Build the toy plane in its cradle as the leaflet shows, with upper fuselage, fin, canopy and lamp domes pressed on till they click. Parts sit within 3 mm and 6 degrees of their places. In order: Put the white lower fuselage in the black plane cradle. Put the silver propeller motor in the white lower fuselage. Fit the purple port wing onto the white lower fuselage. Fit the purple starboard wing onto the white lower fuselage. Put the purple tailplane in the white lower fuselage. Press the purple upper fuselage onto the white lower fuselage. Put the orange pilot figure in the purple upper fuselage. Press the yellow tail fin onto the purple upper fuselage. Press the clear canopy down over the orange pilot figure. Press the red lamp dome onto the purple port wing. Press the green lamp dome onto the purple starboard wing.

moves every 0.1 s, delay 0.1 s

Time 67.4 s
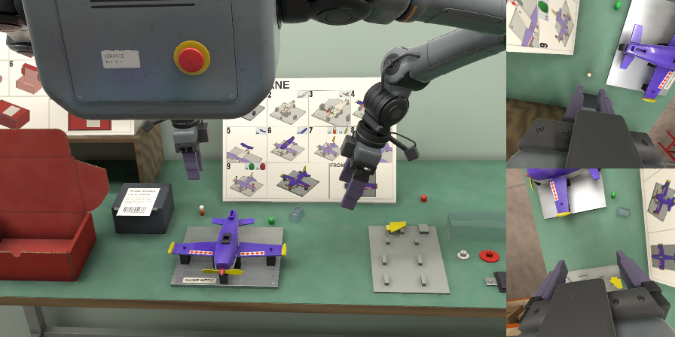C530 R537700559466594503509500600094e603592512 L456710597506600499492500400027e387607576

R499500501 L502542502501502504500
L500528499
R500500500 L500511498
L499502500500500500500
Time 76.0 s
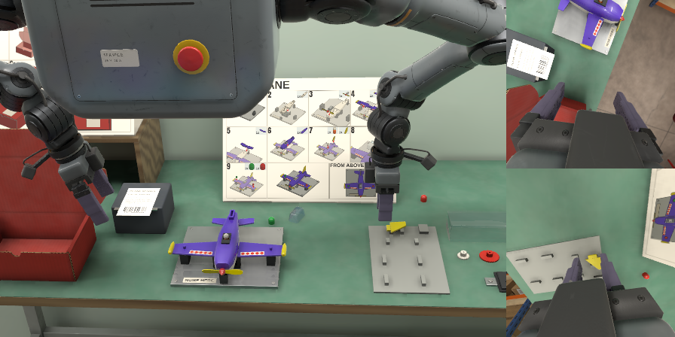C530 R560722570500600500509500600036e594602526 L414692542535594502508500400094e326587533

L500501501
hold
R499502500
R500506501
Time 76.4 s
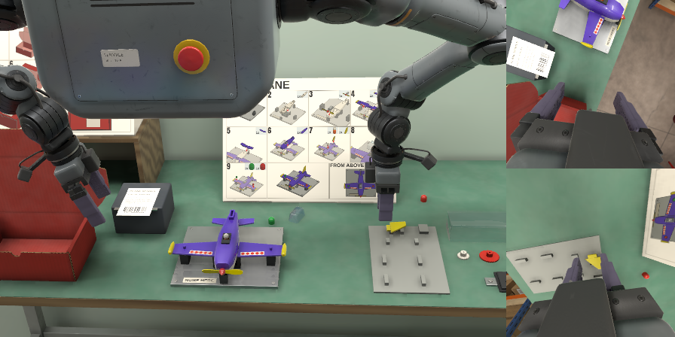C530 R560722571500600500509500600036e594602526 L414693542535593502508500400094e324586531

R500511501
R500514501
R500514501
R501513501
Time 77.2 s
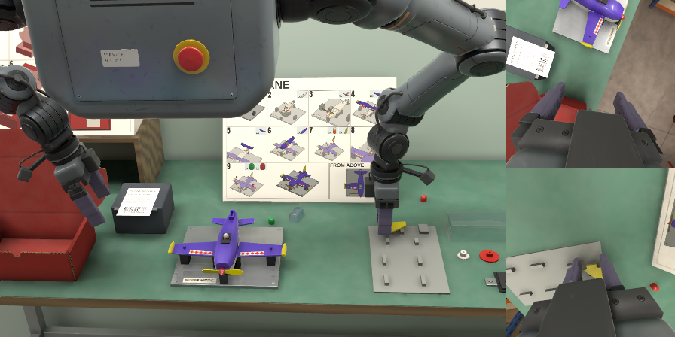C530 R560732571500600500509500600036e590607528 L414693542535593502508500400094e324586531

hold
R500500500500501500463
hold
hold
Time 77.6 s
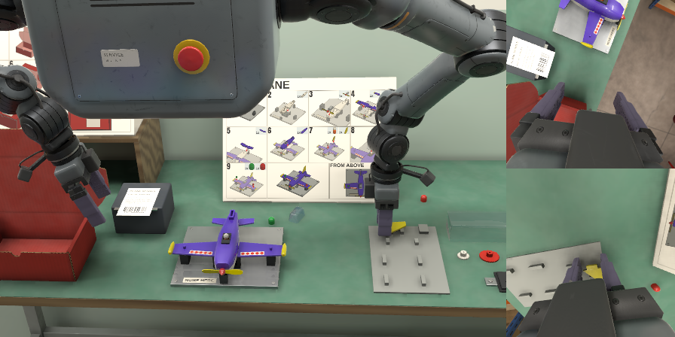C530 R560732571500600500510500600036e590608528 L414693542535593502508500400094e324586531

hold
hold
hold
hold
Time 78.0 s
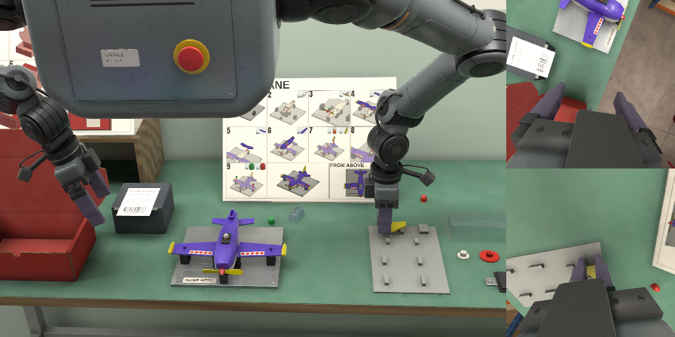C530 R560732571500600500510500600019e590608528 L414693542535593502508500400094e324586531

hold
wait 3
Re500507492
Re499513486
Re499514485
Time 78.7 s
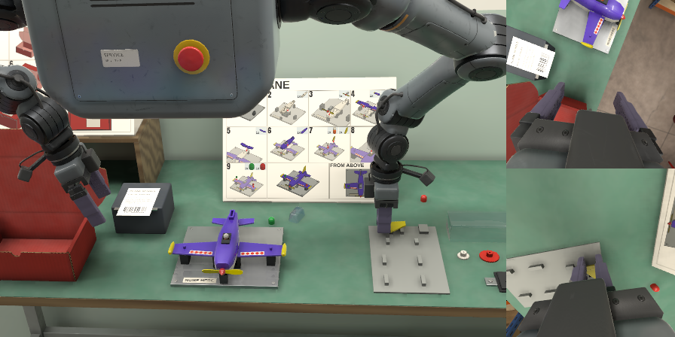C530 R560732571500600500510500600019e590609527 L414693542535593502508500400094e324586531

Re498513485
R500500501e497513486
Re495514486
Re495514486
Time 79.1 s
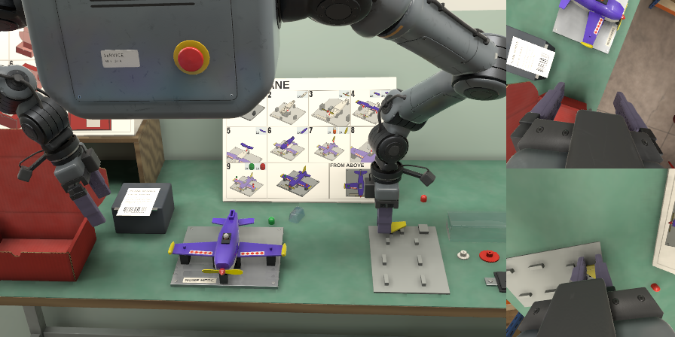C530 R560732571500600500510500600019e589615520 L414693542535593502508500400094e324586531

Re494514486
Re493514486
Re492514487
Re491514487
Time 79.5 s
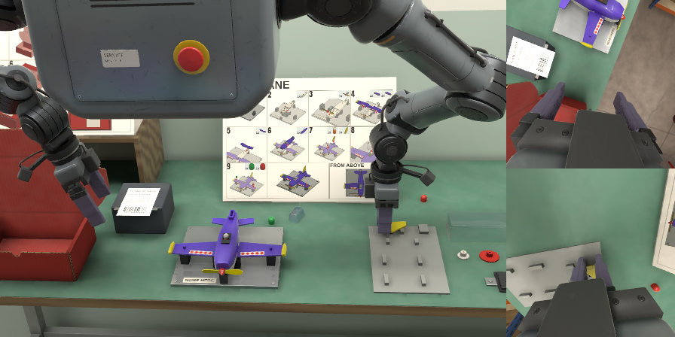C530 R560732571500600500510500600019e586621514 L414693542535593502508500400094e324586531

Re490514487
Re489515487
R500499500e490514488 L502499500500500500460
R500490500e498503493 L516496505500495502460e510508519
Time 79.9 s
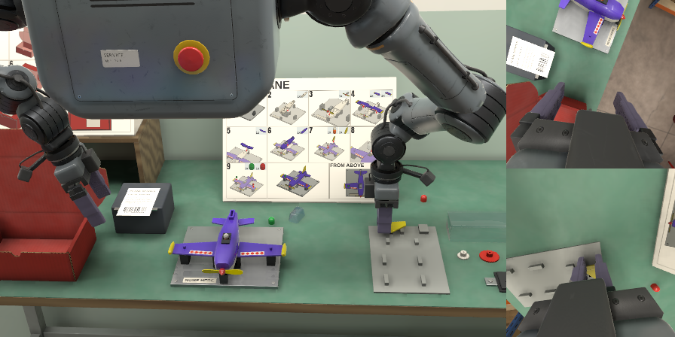C530 R560732571500600500510500600019e582628508 L414693542535594502508500400094e324586531

R500479500500498499500 L533492512500490504460
R501475502500490494500 L545491516500487505500
R497478500500480488500 L548492515499486506460
R490482500501474484500 L547492515498486506460e566522562
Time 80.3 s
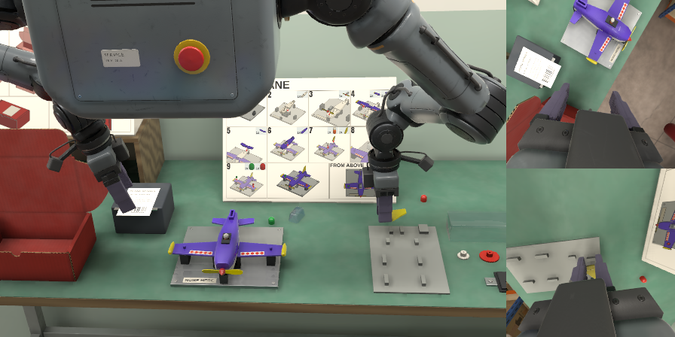C530 R560724571507600501498499600019e583627506 L429689548529595507523500403070e334593545

R486483502502473483500 L548493515498485506463e574516558
R483485502504472484500 L549493515498485506500e579512548
R482487503506472484500 L549494514497485506500e580501540
R483490503507475486500 L545496513497486505500e574487533
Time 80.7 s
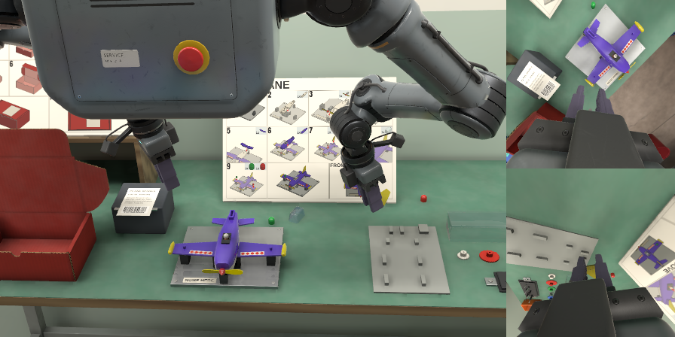C530 R554716572529595514456500590019e584626508 L450686555519598509544500410026e364601571

R482491503508478489500 L540496512498488505500e566479526
R483492502508480491500 L535497510498489504500e556478517
R486494501507483493500 L529498508498491503500e542482510
R488496502506486495500 L523498507498493502500e531490504
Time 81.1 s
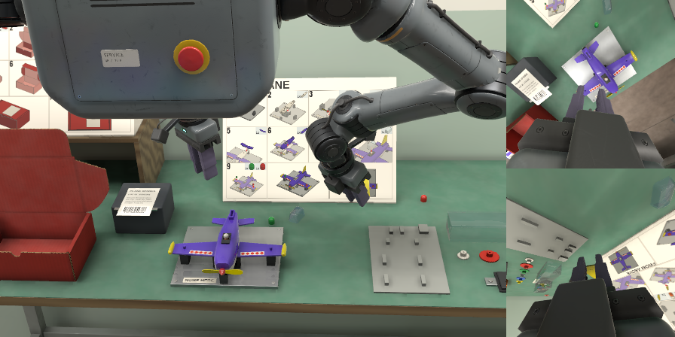C530 R546712573536586536429500571019e588619512 L468685561511599508560500420026e394593583

R488496502506487496500e505480527 L522499506498493502500e528491502
R489496501506488496500 L522499506498493502500e528489502
R491497500505490496500 L518499505498495501500e522492500
R493497501504493497500 L513499504499496501500
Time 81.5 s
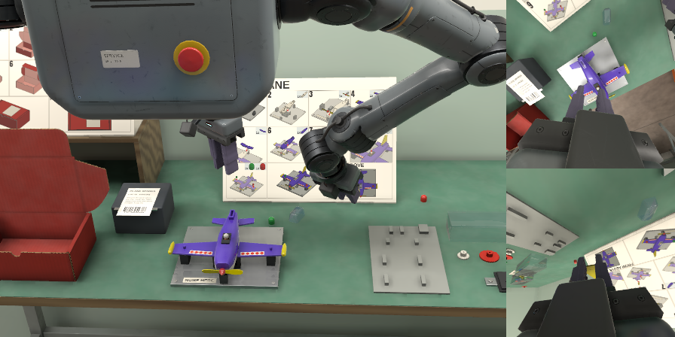C530 R541710574534580550417500556019e590610525 L477684564507600506568500427026e407588585

R493499499503494498500 L510500503499497501500
R494500499503494498500 L511501502499497501500
R494499501503494498500 L511500503499497501500
R494498501503494498500 L511500503499497501500
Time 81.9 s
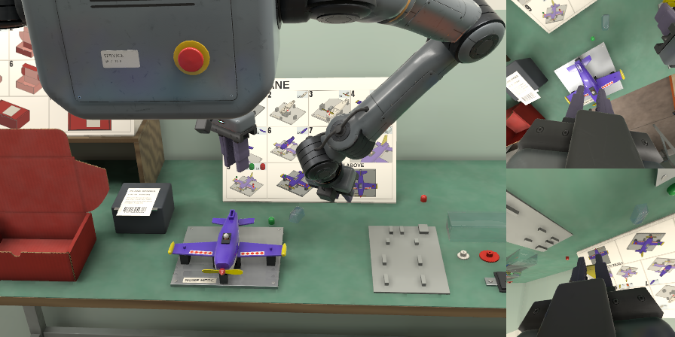C530 R538709575531576558412500547019e586604538 L482685565505600505572500430026e413588584

R494499500503494499500e486494520 L511500503499497501500
R492500501503494499500e491507505 L511500503499497501500
R494499500503493498500e496518492 L511500503500497501500
R494497500505491498500e493525489 L512503503499496501500
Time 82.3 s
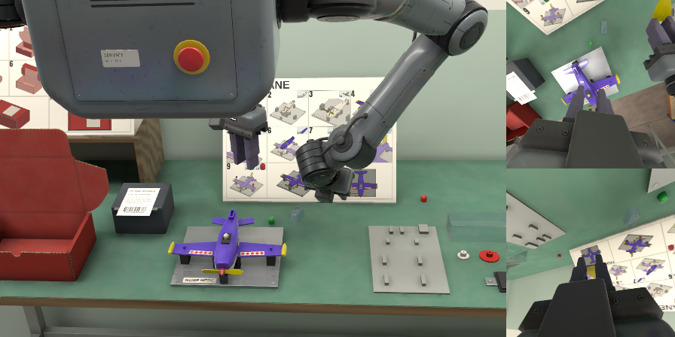C530 R535709575526573564408500539019e580603544 L487685567503600504575500434026e418588583

R492496502507490498500e487525493 L513504504499495500500
R489497502508489498500e485521497 L513505505499496501500
R488497502508488497500e487518497 L514505505499496501500
R488497502508487497500e491516494 L514505503499496501500
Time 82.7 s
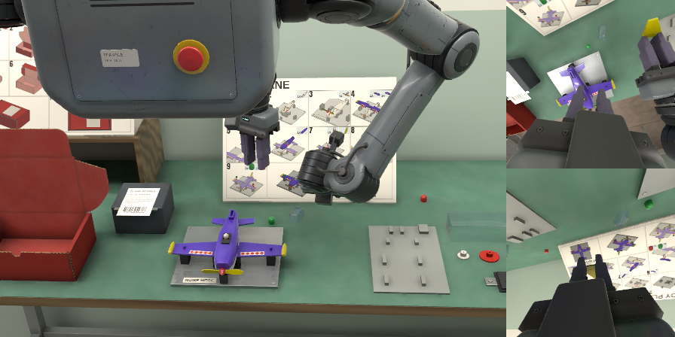C530 R531707575517565574403500523019e577612540 L493687569501600502579500439026e424589582

R480496502511482499500e497517486 L508503501499497500500
R473494502516476500500e502517479
R470493500518472501500e506513476 L499500500500500500500
R469493499517471502500e508508478
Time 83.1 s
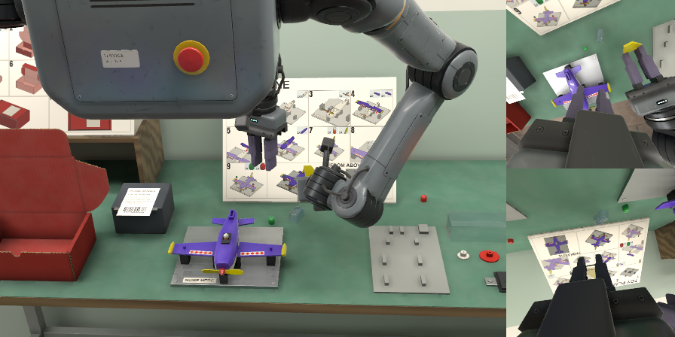C530 R521705576493549587400500492019e575620535 L495688570501600501581500442026e428591580

R469495499517472504500e507506480
R468496498516471506500e504507482
R468498496515471508500e501508485
R470500495514471510500e495512487
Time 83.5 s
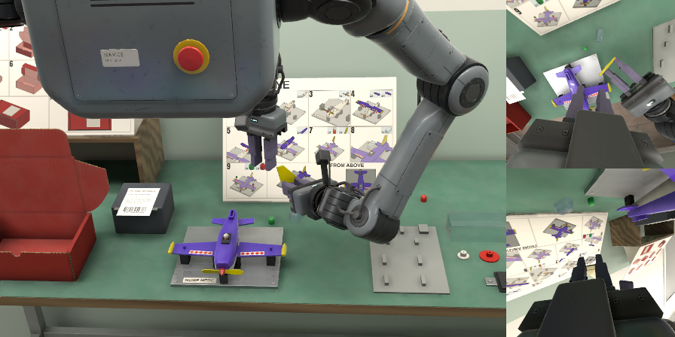C530 R506702575453524585413501451019e578623526 L495688570501600501581500442026e428590580

R472504495513471511500e487518487
R477508495510473511500e479523487
R487507496505484507500e484517491
R497503498501495502500
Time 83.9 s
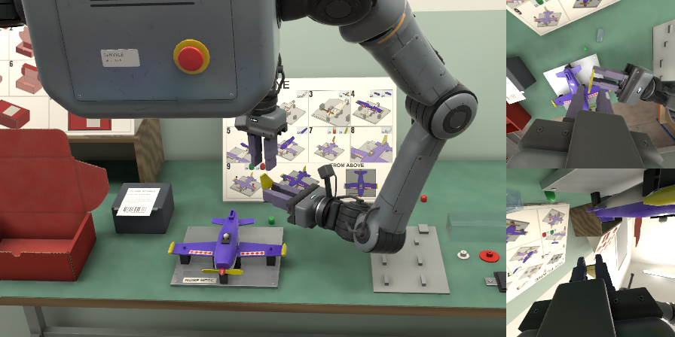C530 R495704573421501561439500421019e572631520 L495688570501600501581500442026e428590580

L501500500
hold
hold
hold
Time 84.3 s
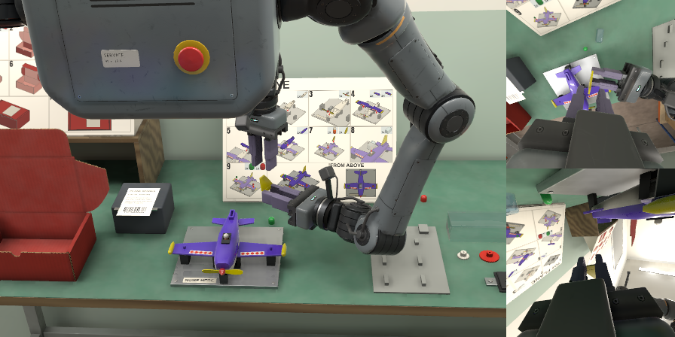C530 R495704572420500559441500420019e571633519 L496688570501600501581500442026e428591580

R500500500 L500509500
L500518501500501499500
L500521500
L500520500
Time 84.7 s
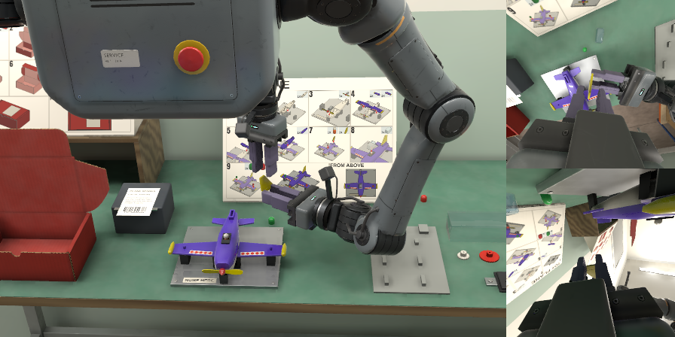C530 R495704572420500560440500420019e571633519 L496693570502600501581499441026e428593580

L501515500
L500510500
hold
hold
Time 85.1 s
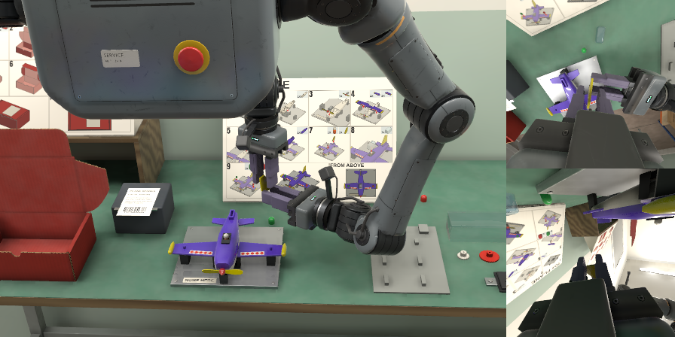C530 R495704572420500560440500420019e571633519 L496699570502600501581499441026e429597578

L500500501500500500474
hold
hold
hold
